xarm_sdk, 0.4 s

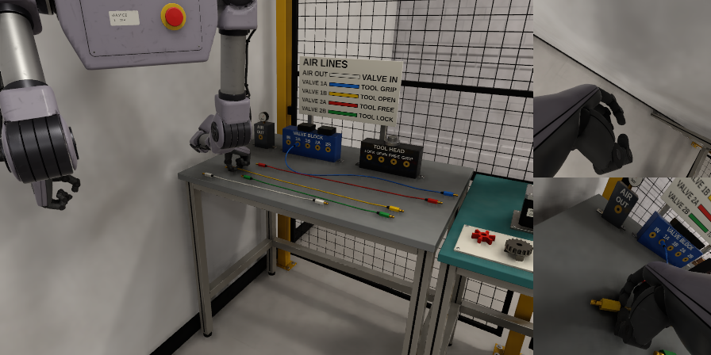R 415 -357 -3, 0 0 -100, 27 -96 0, 0, tips 15 38 107, 21 53 108, 5 43 71, -11 40 63, -27 38 57. L 181 188 120, 28 -78 -56, -11 -60 79, 5, tips 16 -32 108, 22 -61 109, 5 -44 74, -11 -40 66, -27 -37 60. Base. Camera -881 142 559, 83 -40 -39, -44 -90 -2
right.set_servo_cartesian([415.1, -357.4, -2.7, 179.8, 0.0, 15.9])
right.set_gripper_position(0)
right.move_thumb(14.8, 37.8, 106.9)
right.move_index(21.5, 53.3, 108.0)
right.move_middle(5.0, 43.4, 71.1)
right.move_ring(-11.4, 40.1, 63.0)
right.move_little(-27.2, 38.1, 57.1)
left.set_servo_cartesian([181.3, 187.6, 119.8, 125.0, -14.6, 9.3])
left.set_gripper_position(47)
left.move_thumb(15.5, -32.0, 108.2)
left.move_index(22.2, -61.1, 109.3)
left.move_middle(5.0, -43.7, 74.3)
left.move_ring(-11.3, -40.0, 66.3)
left.move_little(-27.0, -37.5, 59.7)
base.move(0.0, 0.0, 0.0)

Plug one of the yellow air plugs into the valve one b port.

right.set_servo_cartesian([415.3, -357.4, -2.6, 179.8, 0.0, 15.9])
right.move_thumb(16.8, 47.8, 102.9)
right.move_index(20.5, 44.3, 102.6)
right.move_middle(5.0, 43.5, 66.0)
right.move_ring(-11.4, 41.2, 57.9)
right.move_little(-27.2, 38.1, 54.5)
left.set_gripper_position(51)
left.move_thumb(15.6, -32.1, 108.2)
left.move_index(22.1, -61.2, 109.3)
left.move_middle(5.0, -43.7, 74.7)
left.move_ring(-11.3, -40.0, 66.4)
left.move_little(-27.0, -37.5, 59.8)
